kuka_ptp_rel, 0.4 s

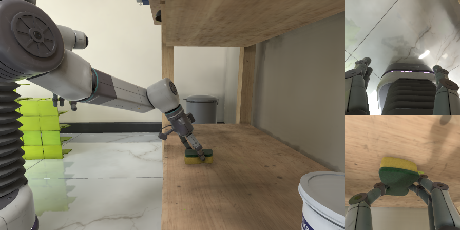R joints 31 12 -21 80 -15 -58 -31, 672 -321 27, 43 -25 -87, 49 87 0, 39, tips 0 -35 146, 12 23 147, -12 18 147. L joints 72 40 -82 119 -134 87 -12, 407 78 178, 0 0 -100, 0 -100 0, 126, tips 0 75 145, 12 -74 147, -12 -74 147. Torso joints 5. Camera 139 -709 278, 72 67 -18, 69 -73 0

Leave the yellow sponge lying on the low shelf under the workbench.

R: PTP_REL {A1 8.07, A2 -4.24, A3 -1.17, A4 -9.56, A5 -1.82, A6 -0.62, A7 3.62}
R: GRIP(25.1)
R: SET_thumb({thumb_x 0.0, thumb_y -1.6, thumb_z -0.1})
R: SET_index({index_x 0.0, index_y 1.3, index_z 0.0})
R: SET_middle({middle_x 0.0, middle_y 1.6, middle_z -0.2})
